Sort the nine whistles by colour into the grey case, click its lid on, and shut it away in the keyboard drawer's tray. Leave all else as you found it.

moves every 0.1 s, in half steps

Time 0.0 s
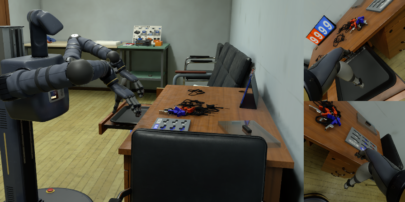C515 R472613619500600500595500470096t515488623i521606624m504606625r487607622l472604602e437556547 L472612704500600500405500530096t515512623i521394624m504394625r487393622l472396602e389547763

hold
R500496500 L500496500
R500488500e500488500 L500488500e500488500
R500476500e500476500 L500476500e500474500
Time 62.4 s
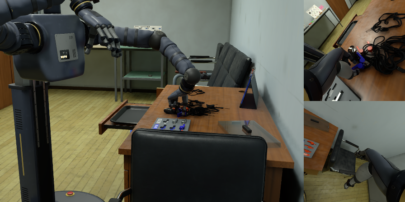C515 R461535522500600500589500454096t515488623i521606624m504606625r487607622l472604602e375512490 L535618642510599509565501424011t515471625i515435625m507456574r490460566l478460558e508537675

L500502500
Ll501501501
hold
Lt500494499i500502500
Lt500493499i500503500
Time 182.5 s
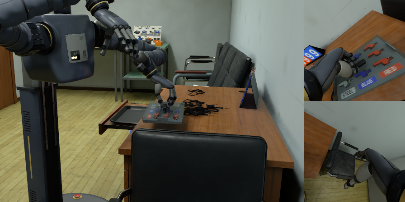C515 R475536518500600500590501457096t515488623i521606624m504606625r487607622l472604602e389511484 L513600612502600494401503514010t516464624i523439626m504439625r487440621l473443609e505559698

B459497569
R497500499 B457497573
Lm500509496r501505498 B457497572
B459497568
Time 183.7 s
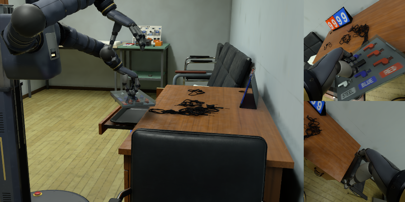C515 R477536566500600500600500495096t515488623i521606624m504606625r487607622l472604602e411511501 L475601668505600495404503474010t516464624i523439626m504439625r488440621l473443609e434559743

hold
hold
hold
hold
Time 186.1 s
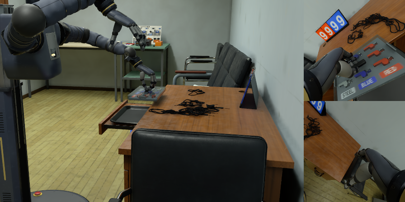C515 R477535566500600500600500495096t515488623i521606624m504606625r487607622l472604602e411511501 L495607729504600494403505525010t516464624i523439626m504439625r487439621l473443609e399537767

hold
hold
hold
hold
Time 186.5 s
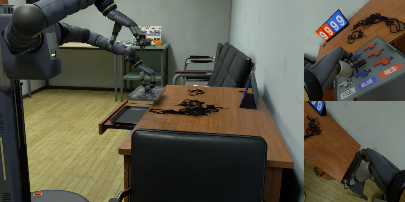C515 R477535566500600500600500495096t515488623i521606624m504606625r487607622l472604602e411511501 L495607729504600494403505524010t516464624i523439626m504439625r487439621l473443609e400537767

L498494497
hold
hold
L497494499
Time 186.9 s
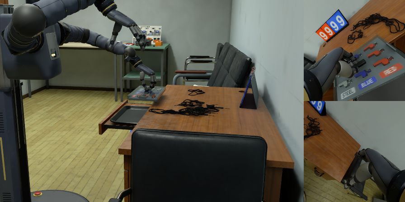C515 R477535566500600500600500495096t515488623i521606624m504606625r487607622l472604602e411511501 L495607728504600494403505525010t516464624i523439626m504439625r487439621l473443609e400537767

hold
Lt502467484m501510495r501504499
hold
L497496499
L481500496
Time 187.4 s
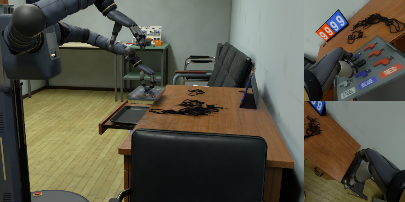C515 R477535566500600500600500495096t515488623i521606624m504606625r487607622l472604602e411511501 L495607728504600494403505525010t516464624i523439626m504439625r488439622l473443609e399536767

L461504491
L448506488
L447508486500498500500
L449516487
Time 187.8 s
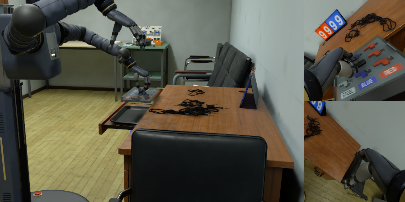C515 R477535566500600500600500495096t515488623i521606624m504606625r487607622l472604602e411511501 L486609726504600494403505524010t516464624i523439626m504439625r488439622l473443609e393533768

L458526489
L474544493
L489560497
L497566499r500505498
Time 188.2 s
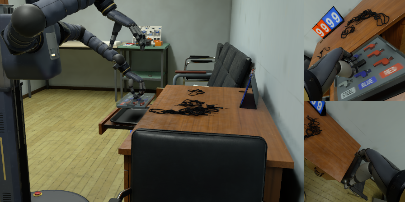C515 R477535566500600500600500495096t515488623i521606624m504606625r487607622l472604602e411511501 L480619725504600494403505524010t516464624i523439626m504439625r488439622l473443609e393534768

L500566500
L502558499
L499548498
L499534498502500499500e516514495
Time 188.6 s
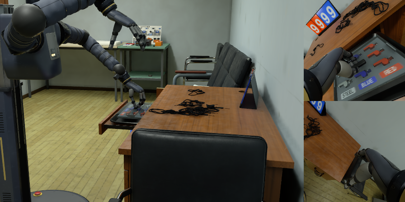C515 R477535566500600500600500495096t515488623i521606624m504606625r487607622l472604602e411511501 L480632725503600494403505524010t516464624i523439626m504439625r488440621l473443609e398540767

L500522500
L501514502
L497514499
hold
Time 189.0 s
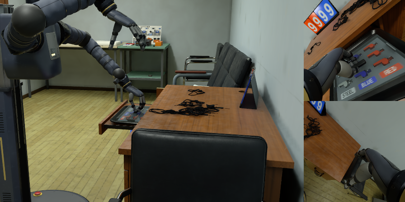C515 R477536566500600500600500495096t515488623i521606624m504606625r487607622l472604602e411511501 L480637725504600494403505524010t516464624i523439626m504439625r488440621l473443609e400542766

L500498500
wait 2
L498500501t500482494i498510497m500505498r500502499
Lt500501500i500501500m500501500r500501500
Lt500501500i500499500m500499500r500498500l500498500
Lt500502500i501498500m500497500r500497500l500497500
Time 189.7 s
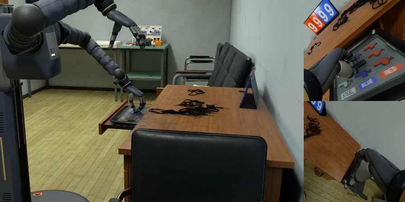C515 R477535566500600500600500495096t515488623i521606624m504606625r487607622l472604602e411511501 L480637725504600494403505524013t516467625i523438626m504439625r488439622l473443609e400543766

Lt500503499i500496499m500496499r500496500l500495500
Lt500509500i500493500m500492500r500492500l500492500
Lt500516500i499486499m500485500r500489500l499484501
Lt499521500i499480499m500479500r500483500l500478501
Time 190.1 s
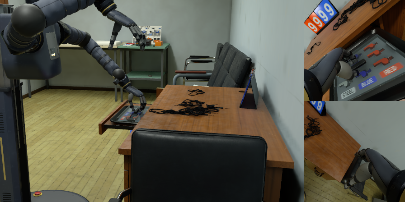C515 R476535566500600500600500495096t515488623i521606624m504606625r487607622l472604602e411511501 L480638725504600494403505524031t516475624i523429626m504429625r488430621l472432610e400543766

Lt499524500i499477500m500476501r500477501l499475498
Lt500526500i499476500m500474500r500477501l500477495
Lt500522499i499480499m500480500r500476499l500483494
Lm500489499r500485499l500488494
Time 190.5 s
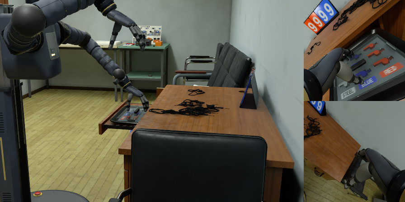C515 R477535566500600500600500495096t515488623i521606624m504606625r487607622l472604602e411511501 L480638725504600494403505524087t515503625i522402626m504400626r487405623l472404607e400543766

hold
hold
hold
hold
L500490500
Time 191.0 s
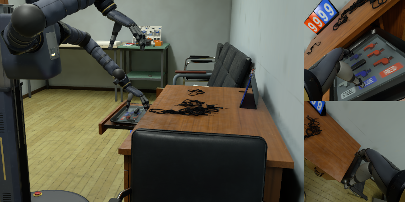C515 R477535566500600500600500495096t515488623i521606624m504606625r487607622l472604602e411511501 L480638725504600494403505524096t515512623i521394624m504394625r487393622l472399604e400543766

L500472500
L492458503
L482454504500498496500
L470466509500498493500
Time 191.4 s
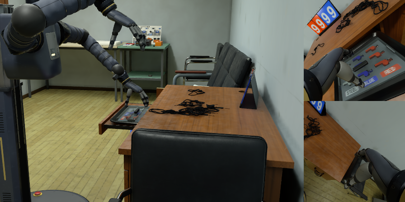C515 R477535566500600500600500495096t515488623i521606624m504606625r487607622l472604602e411511501 L479631725504600494403505523096t515512623i521394624m504394625r487393622l472399604e396538767

L459486509499498491500
L454500510498498489500
L453506508498500489500
L453506508498500489500
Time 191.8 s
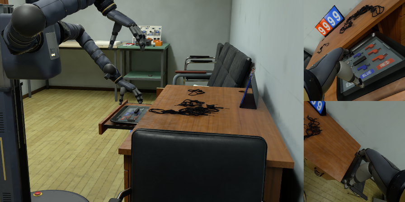C515 R477535566500600500600500495096t515488623i521606624m504606625r487607622l472604602e411511501 L469629728513599494403514522096t515512623i521394624m504394625r487393622l472399604e389531769

L453504508498498489500
L453504511498498489500
L451506509498500489500
L442508513499498487500e473486503
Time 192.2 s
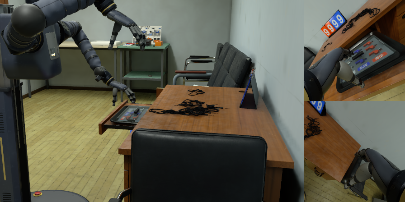C515 R476535566500600500600500495096t515488623i521606624m504606625r487607622l472604602e411511501 L459630730520598493405521521096t515512623i521394624m504394625r487393622l472399604e385527769

L425508516499498484500
L410508519497498481500
L400510518496498479500
L402510517496498479500
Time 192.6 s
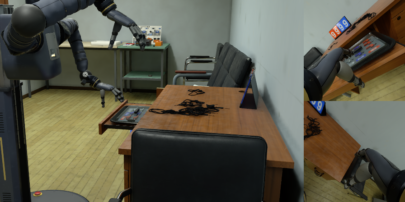C515 R476535566500600500600500495096t515488623i521606624m504606625r487607622l472604602e411511501 L441631733534594492408535519096t515512623i521394624m504394625r487393622l472399604e380524769

L404512520496498479500
L413522519497498481500
L431540518499498484500
L454556513501500490500
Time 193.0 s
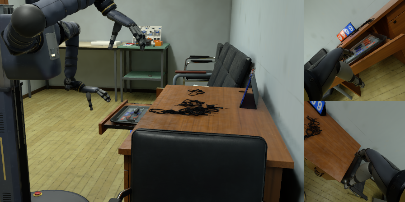C515 R476535566500600500600500495096t515488623i521606624m504606625r487607622l472604602e411511501 L424635737547588491414548516096t515512623i521394624m504394625r487393622l472399604e384531769

L476568508500500496500
L497568502
L509560499
L518544498
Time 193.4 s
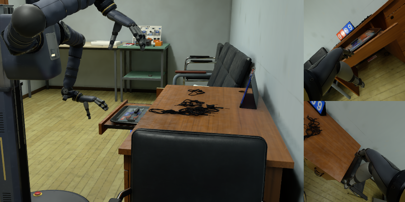C515 R477535566500600500600500495096t515488623i521606624m504606625r487607622l472604602e411511501 L421649738549586490415550516096t515512623i521394624m504394625r487393622l472399604e391546767

L526522496
L526506496
hold
L502500499
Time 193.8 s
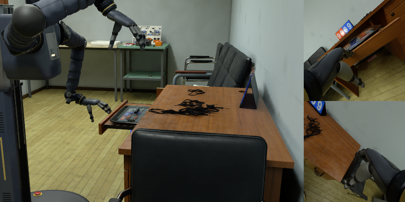C515 R477535566500600500600500495096t515488623i521606624m504606625r487607622l472604602e411511501 L426652737549587491415550516096t515512623i521394624m504394625r487393622l472399604e392548766

hold
hold
hold
hold
L501500502
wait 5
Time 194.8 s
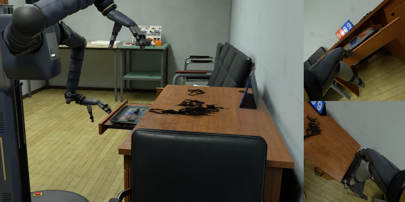C515 R477535566500600500600500495096t515488623i521606624m504606625r487607622l472604602e411511501 L426652738549587491415550516096t515512623i521394624m504394625r487393622l472399604e392548766

L514500496
L529500494
L537500491
L547500492i500497499
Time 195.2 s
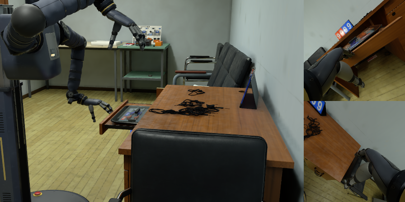C515 R476535566500600500600500495096t515488623i521606624m504606625r487607622l472604602e412511501 L428652737549587491415550516096t515512623i521398625m504396625r488395622l472399604e392548766

L562504489i500495499m500496500r500498499
R503502498 L574504486i500495498
L582502484i500494498m499495500r500497499
R502500499 L582500484i500494498
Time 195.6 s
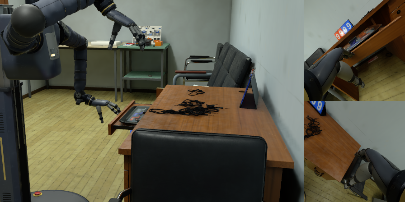C515 R476535566500600500600500495096t515488623i521606624m504606625r487607622l472604602e411511501 L440653735549586491415550516096t515512623i521398625m504396626r488394622l472399604e395549766

L580498485i500493497m499494499
L580496485
R503500501 L581496487i500493497m499494499
L584498487
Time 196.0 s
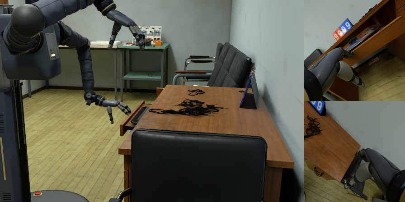C515 R476535566500600500600500495096t515488623i521606624m504606625r487607622l472604602e411511501 L458653731549587491415550516096t515512623i521397625m504396626r488394622l472399604e398550765

L586498486i500492497
L585498485i500492497m499493498
R501502502 L584498483i500492497m499493498r499498500
L582498484i500492497r499500500
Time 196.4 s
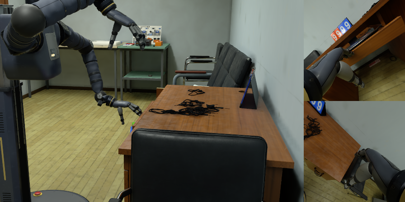C515 R476535566500600500600500495096t515488623i521606624m504606625r487607622l472604602e411511501 L474653728549587491415550516096t515512623i521395624m504394625r488392621l472399604e404554762

L578496484m500494499r500501500
L569494490e531510485
L554494492e528506487
L539494494
